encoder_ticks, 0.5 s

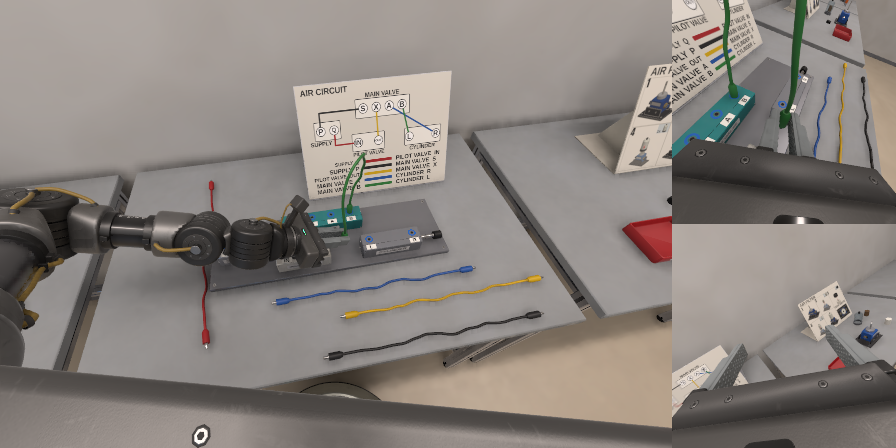R joints 28 139 -40 144 0 -38 -47, 422 -534 503, 93 -29 -21, -30 -95 -6, 110. L joints 61 39 -101 119 -1 -29 -115, 476 22 113, 44 -76 -47, -86 -50 1, 14. Torso joints 790. Base. Head 5 54. Camera 123 5 656, 58 5 -81, 8 -100 0
2364,3625,1587,3683,2046,1620,1519,110,2741,2496,900,3405,2041,1720,741,14,790,0,0,2048,2100,2667

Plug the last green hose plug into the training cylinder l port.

2364,3623,1587,3681,2046,1621,1517,110,2736,2460,906,3370,2045,1722,739,0,791,0,0,2048,2100,2667
